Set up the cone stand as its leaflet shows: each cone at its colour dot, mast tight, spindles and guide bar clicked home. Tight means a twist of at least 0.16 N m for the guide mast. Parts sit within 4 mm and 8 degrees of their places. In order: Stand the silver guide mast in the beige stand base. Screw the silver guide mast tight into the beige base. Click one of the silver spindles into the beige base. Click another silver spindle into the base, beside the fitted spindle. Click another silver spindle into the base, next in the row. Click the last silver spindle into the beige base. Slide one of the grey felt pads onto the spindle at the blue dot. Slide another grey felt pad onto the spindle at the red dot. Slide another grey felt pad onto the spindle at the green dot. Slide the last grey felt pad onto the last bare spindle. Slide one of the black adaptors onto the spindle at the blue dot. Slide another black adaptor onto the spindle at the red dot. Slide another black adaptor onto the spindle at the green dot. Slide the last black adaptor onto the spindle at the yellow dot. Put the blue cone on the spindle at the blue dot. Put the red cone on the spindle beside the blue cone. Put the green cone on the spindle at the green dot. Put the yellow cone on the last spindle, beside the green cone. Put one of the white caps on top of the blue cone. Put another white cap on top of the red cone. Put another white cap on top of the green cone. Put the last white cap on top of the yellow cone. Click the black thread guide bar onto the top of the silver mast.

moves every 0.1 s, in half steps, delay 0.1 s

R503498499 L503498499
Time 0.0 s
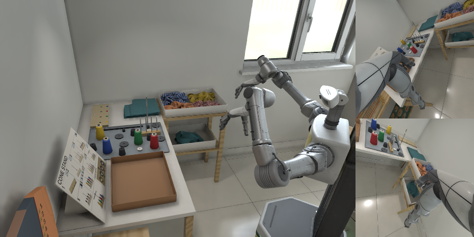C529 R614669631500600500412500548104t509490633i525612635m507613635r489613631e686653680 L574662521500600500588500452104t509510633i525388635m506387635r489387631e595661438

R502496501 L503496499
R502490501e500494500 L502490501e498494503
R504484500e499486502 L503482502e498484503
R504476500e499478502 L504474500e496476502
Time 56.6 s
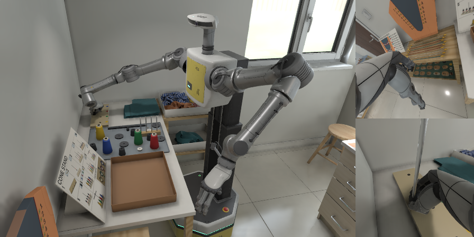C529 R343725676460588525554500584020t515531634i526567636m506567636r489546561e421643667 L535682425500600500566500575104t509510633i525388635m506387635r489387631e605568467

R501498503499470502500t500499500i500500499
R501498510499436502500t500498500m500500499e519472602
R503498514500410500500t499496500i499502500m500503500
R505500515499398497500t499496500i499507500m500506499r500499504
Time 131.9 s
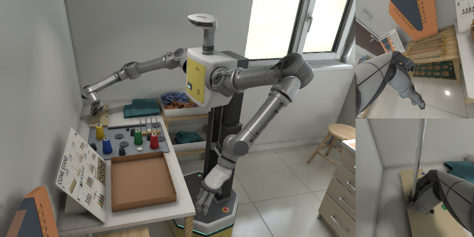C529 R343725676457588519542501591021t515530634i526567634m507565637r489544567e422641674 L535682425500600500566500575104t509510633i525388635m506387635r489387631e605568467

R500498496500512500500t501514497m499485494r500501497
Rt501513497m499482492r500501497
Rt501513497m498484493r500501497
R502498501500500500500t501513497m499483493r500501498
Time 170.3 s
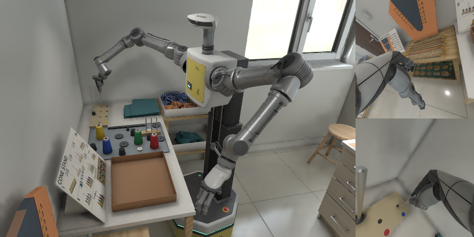C529 R350691705495600507440491579000t517542634i518560635m507549568r488545560e432589704 L534682425500600500566500575104t509510633i525388635m506387635r489387631e604568467

hold
hold
hold
R503500492
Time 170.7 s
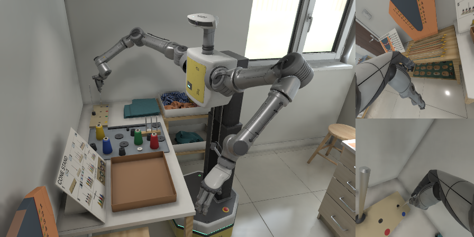C529 R350691705495600507440491579000t517542634i518560635m507549568r488545560e432589704 L535682425500600500566500575104t509510633i525388635m506387635r489387631e604568467

R504498486
R503498488
R502498497
hold
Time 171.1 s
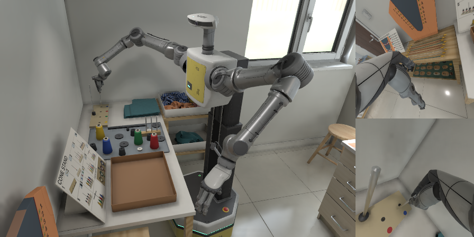C529 R350691702495600507440491579000t517542634i518560635m507549568r488545560e432589703 L535682425500600500566500575104t509510633i525388635m506387635r489387631e604568467

hold
hold
R496504514489500495500
R489510529480500490500
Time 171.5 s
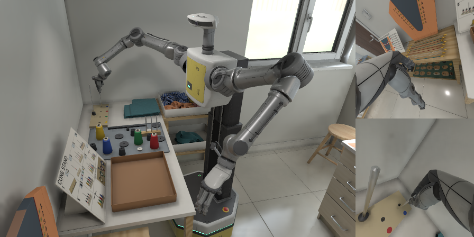C529 R350692703496600506440493579000t517542634i518560635m507549568r488545560e432589703 L535682425500600500566500575104t509510633i525388635m506387635r489387631e604568467

R486512538479500489500
R485512535479500492500
R492518524484500495500
R498522511
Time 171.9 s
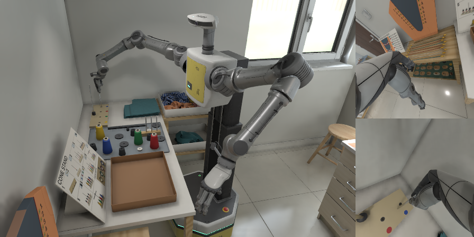C529 R347695709503600491440509580000t517542634i518560635m507549568r488545560e433594706 L534682425500600500566500575104t509510633i525388635m506387635r489387631e605568467

R501518503
R502510501
R503504502
hold
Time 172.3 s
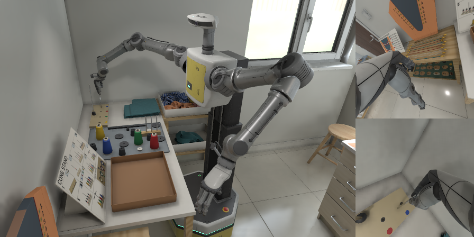C529 R347699710504599490440511579000t517542634i518560635m507549568r488545560e432598706 L534682425500600500566500575104t509510633i525388635m506387635r489387631e604568467

R502498501
hold
hold
hold
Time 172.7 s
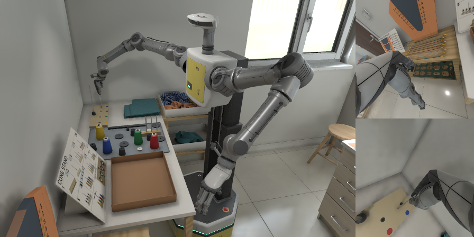C529 R347699710504599490440511579000t517542634i518560635m507549568r488545560e432598706 L534682425500600500566500575104t509510633i525388635m506387635r489387631e604568467

R502502501
R502508501
R503512499
R503514499
